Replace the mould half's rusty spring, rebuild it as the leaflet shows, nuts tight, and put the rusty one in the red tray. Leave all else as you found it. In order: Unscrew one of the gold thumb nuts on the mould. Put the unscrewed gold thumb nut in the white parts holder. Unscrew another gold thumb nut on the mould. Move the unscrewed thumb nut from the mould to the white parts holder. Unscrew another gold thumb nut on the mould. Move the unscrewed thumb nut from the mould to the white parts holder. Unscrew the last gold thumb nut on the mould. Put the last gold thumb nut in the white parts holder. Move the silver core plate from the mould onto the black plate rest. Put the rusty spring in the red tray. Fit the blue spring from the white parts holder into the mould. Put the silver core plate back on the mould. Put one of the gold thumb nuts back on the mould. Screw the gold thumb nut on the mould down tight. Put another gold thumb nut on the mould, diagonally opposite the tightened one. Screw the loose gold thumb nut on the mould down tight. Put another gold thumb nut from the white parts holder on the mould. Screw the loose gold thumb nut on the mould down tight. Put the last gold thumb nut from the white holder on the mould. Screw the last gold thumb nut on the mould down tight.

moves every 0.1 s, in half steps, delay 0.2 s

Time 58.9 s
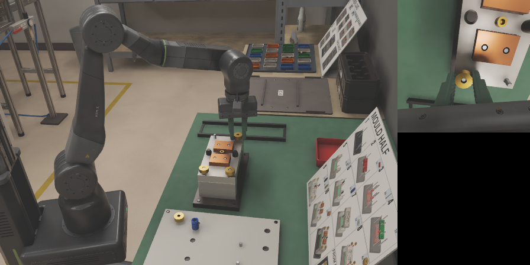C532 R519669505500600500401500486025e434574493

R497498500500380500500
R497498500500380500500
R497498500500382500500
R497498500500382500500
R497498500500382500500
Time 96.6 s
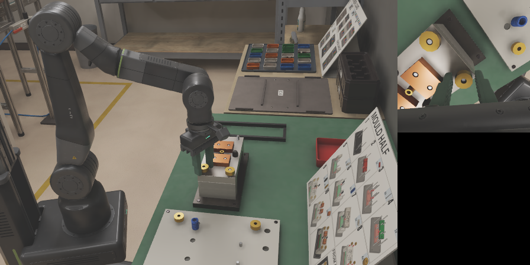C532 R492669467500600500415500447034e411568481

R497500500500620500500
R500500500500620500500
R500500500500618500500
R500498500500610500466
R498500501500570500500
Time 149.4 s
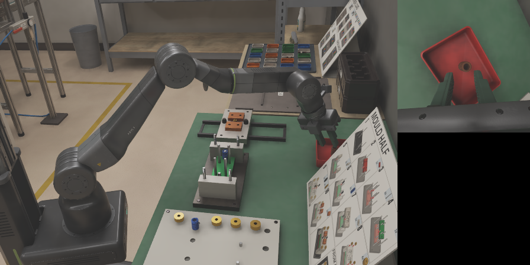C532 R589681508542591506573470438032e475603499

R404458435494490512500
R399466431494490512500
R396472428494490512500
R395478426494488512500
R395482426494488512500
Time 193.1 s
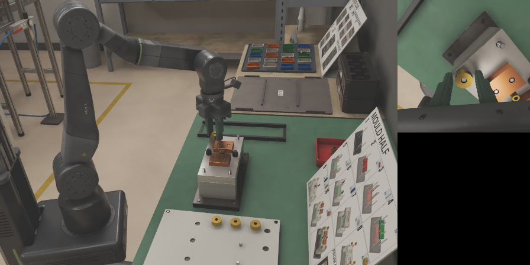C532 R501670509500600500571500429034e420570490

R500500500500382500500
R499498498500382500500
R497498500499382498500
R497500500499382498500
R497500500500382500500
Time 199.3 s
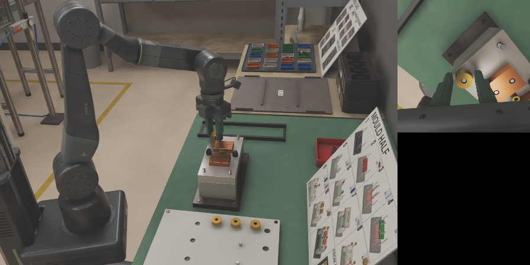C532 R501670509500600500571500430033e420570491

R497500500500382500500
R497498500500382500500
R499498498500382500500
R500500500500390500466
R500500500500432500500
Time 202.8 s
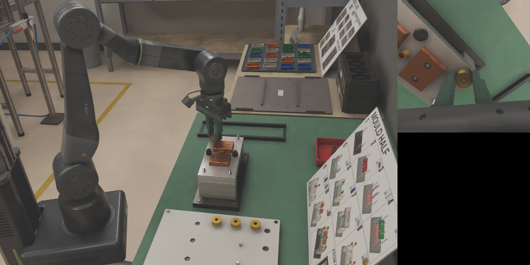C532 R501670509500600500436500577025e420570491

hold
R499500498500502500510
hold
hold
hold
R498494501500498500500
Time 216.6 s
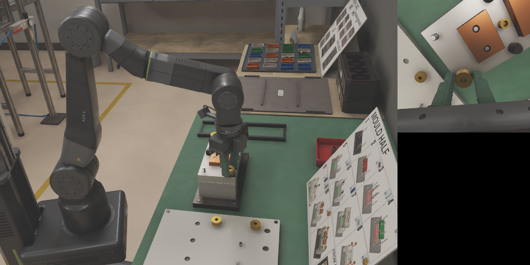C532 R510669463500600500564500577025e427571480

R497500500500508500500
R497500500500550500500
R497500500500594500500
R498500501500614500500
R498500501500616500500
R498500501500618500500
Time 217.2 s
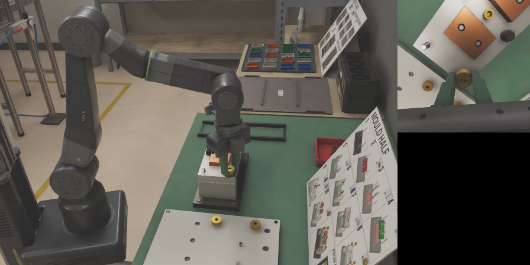C532 R510669463500600500587500549025e427571480

R498500501500618500500
R498500501500618500500
R498500501502618499500
R498500501502618499500
R500500500500618500500
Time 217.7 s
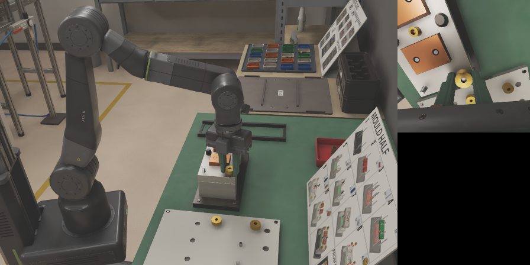C532 R510669463500600500583500444025e427571480

R500500500500618500500
R500500500502618499500
R500500500502618499500
R500500500500618500500
R500500500500618500500
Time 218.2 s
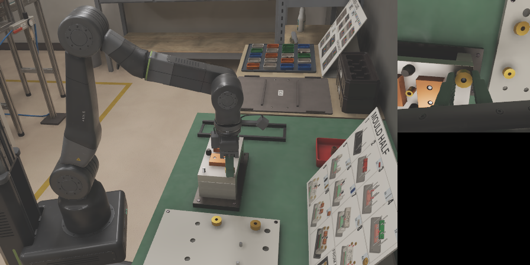C532 R510669463500600500475500403025e427571480

R499500498502618499500
R499500498502618499500
R499500498500618500500
R499500498500618500500
R499500498500618500500
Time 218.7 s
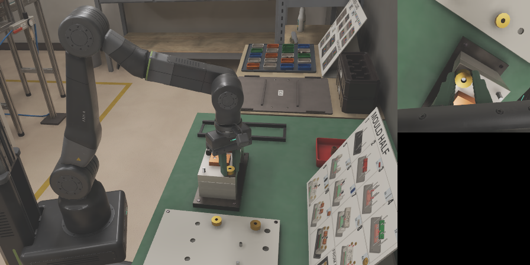C532 R510669463500600500405500469025e427571480

R499500498500618500500
R499500498500618500500
R497500500500618500500
R497500500500610500510
R497500500500568500509
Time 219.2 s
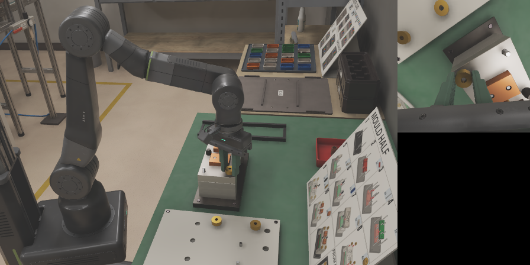C532 R510669463500600500438500579025e428572480

hold
hold
R497500500500500500500
hold
hold
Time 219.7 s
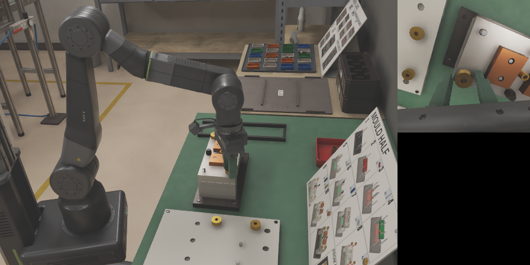C532 R510669463500600500475500597034e427572480

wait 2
R498498501500452500500
R498498501499402498500
R499498498499384498500
R499498498500382500500
R498500501500382500500
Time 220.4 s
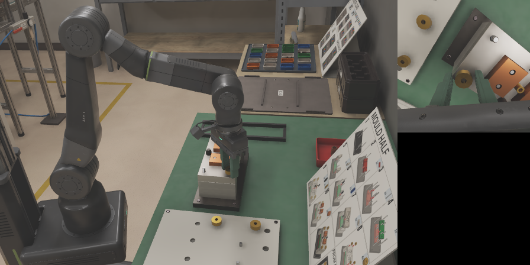C532 R510669463500600500443500582034e427571480

R498500501500382500500
R497498500500382500500
R497498500500382500500
R498498501500382500500
R498500501500382500500
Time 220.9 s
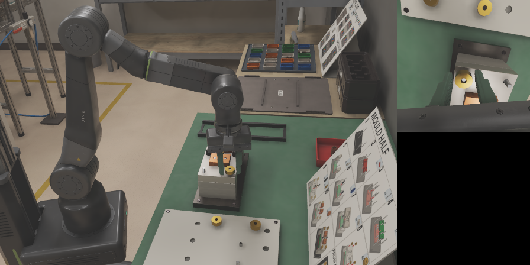C532 R510669463500600500401500485034e427571480

R500500500500382500500
R499500498499382498500
R497498500499382498500
R498498501498382501500
R498498501498382501500
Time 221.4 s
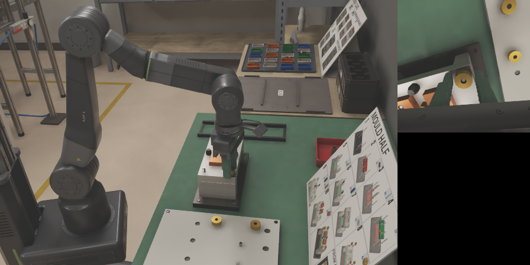C532 R510669463500600500470500405034e427571480

R498500501500384500500
R497498500500384500500
R500500500500382500500
R500500500500382500500
R498498501499382498500
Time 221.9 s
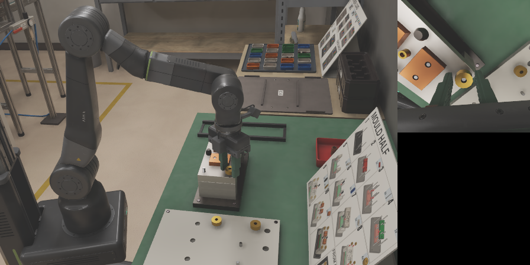C532 R510669463500600500572500431034e427572480

R497498500499382498500
R497498500500382500500
R498500501500382500500
R498500501500390500466
R498498501500432500500
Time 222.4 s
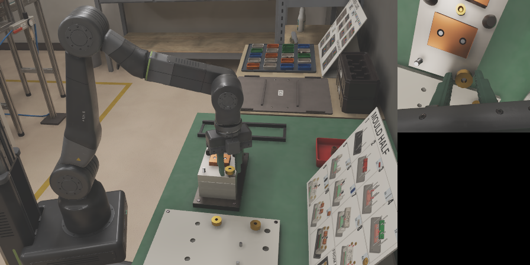C532 R510669463500600500594500534034e427571480

R499498498500476500500
hold
R499498498500510500500
R499498498500550500500
R499498498500594500500
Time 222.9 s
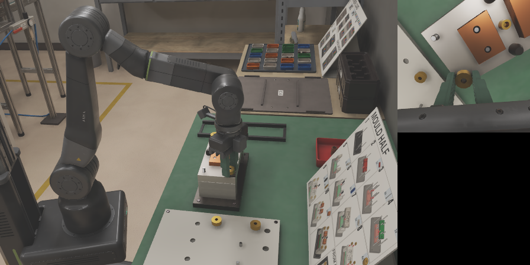C532 R510669463500600500564500577025e427572480

R499498498500614500500
R499498498500620500500
R499498498500620500500
R499498498500620500500
R497498500500620500500
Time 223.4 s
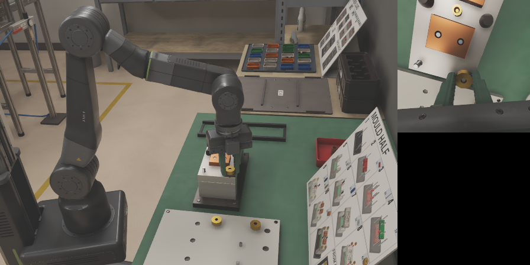C532 R510669463500600500600500496025e428572480

R497498500500620500500
R497498500500618500500
R497500500500618500500
R497500500500618500500
R497500500500618500500
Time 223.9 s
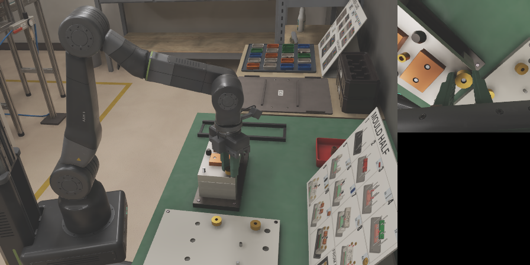C532 R510669463500600500541500409025e427571480

R497500500500618500500
R497500500500618500500
R497498500500618500500
R497498500500618500500
R497498500500618500500
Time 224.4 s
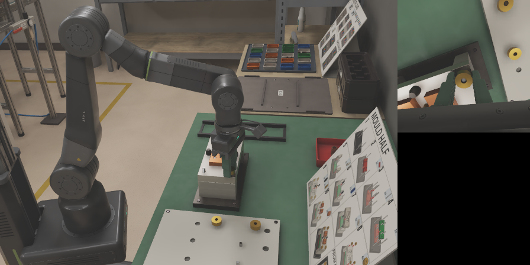C532 R510669463500600500436500423025e427571480

R497498500500618500500
R497498500500618500500
R497498500500618500500
R498498501500618500500
R498498501502618499500
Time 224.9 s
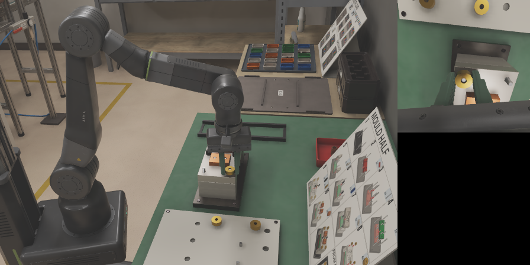C532 R510670463500600500403500524025e427572480

R498498501502618499500
R499498498500610500510
R499498498500568500509
R499498498500524500500
hold
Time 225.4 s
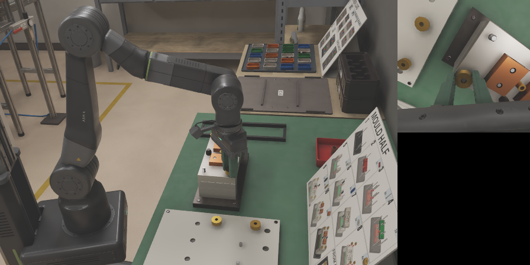C532 R510670463500600500465500594025e427572480

hold
R498500501
hold
hold
hold
R498498501500450500500
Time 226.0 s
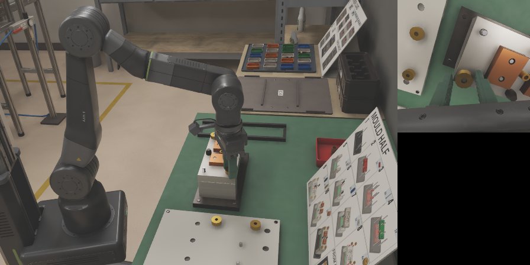C532 R510670463500600500475500597034e428572480

R498498501500402500500
R498498501500384500500
R497500500500382500500
R497500500500382500500
R499498498500382500500
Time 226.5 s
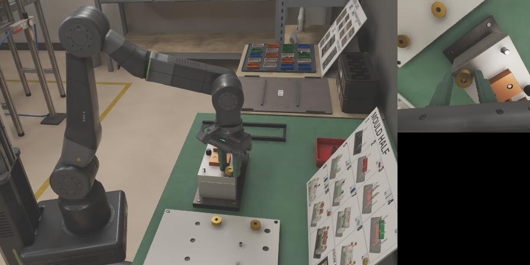C532 R510670463500600500419500559034e428572480

R500498500500382500500
R498500501500382500500
R498500501500382500500
R498498501500382500500
R497498500500384500500
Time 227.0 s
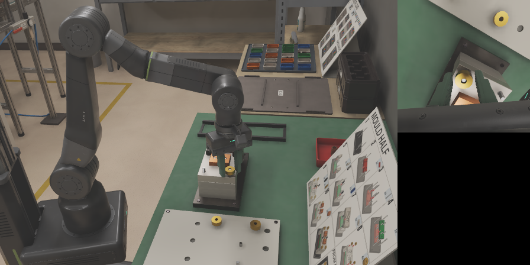C532 R510670463500600500412500453034e428572480

R497498500500384500500
R498498501500382500500
R500500500500382500500
R500500500500382500500
R497498500499382498500
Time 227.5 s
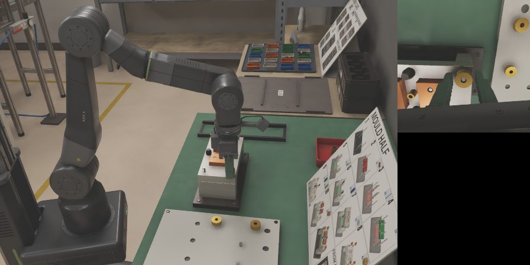C532 R510669463500600500503500400034e427572480

R497498500499382498500
R498498501500382500500
R498500501500382500500
R498500501500382500500
R497498500499382498500
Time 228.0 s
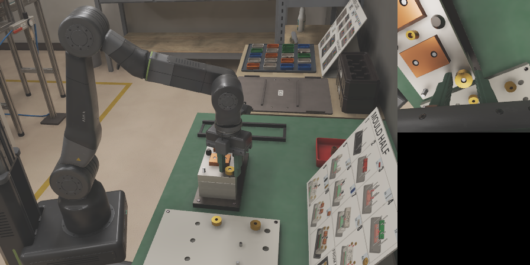C532 R510670463500600500595500469034e427572480

R500498500499382498500
R498498501500382500500
R498500501500390500466
R499500498500432500500
hold
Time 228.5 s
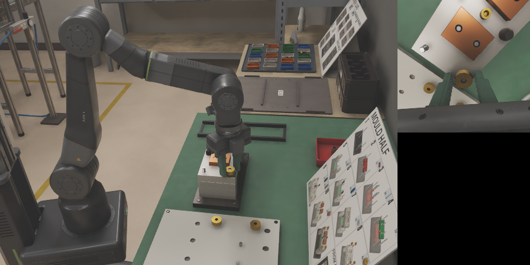C532 R510670463500600500572500570034e427572480

hold
R497498500499508498500
R497498500499550498500
R497498500500594500500
R498498501500614500500
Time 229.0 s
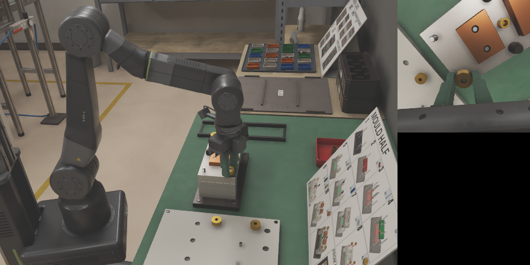C532 R510670463500600500569500572026e427571480

R498498501500616500500
R498498501500618500500
R497498500502618499500
R497498500502618499500
R497498500500618500500
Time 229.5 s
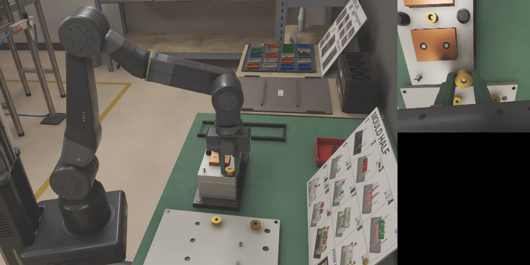C532 R510670463500600500596500474026e427572480

R498498501500618500500
R498498501500618500500
R498498501500618500500
R497498500502618499500
R497498500502618499500
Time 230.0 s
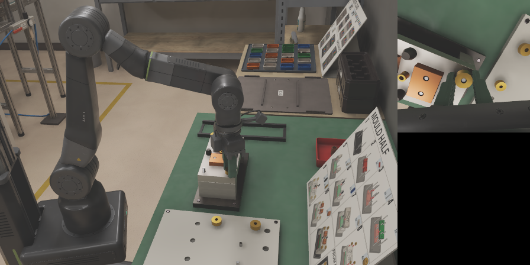C532 R510670463500600500508500400026e427572480

R497498500500618500500
R498498501500618500500
R498498501502618499500
R497498500502618499500
R497498500502618499500
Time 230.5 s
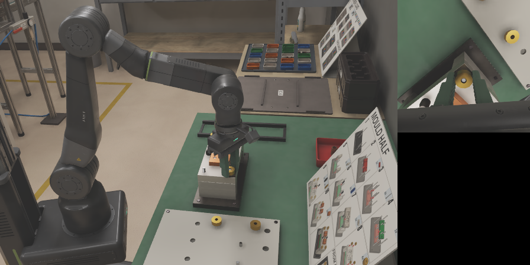C532 R510670463500600499420500439026e427572480

R497498500502618499500
R497498500502618499500
R497498500502618499500
R497498500500618500500
R497498500500618500500
